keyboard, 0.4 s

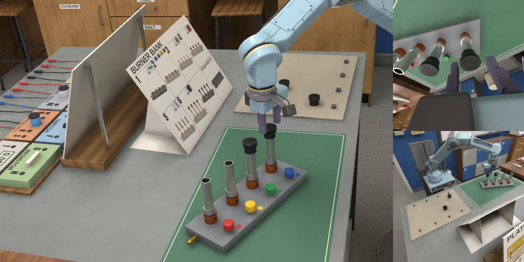R 89 695 1131, 0 100 0, 68 0 74, 47. Base. Camera 860, -6 52 85, 99 11 0

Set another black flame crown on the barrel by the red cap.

> d9 r28 w41
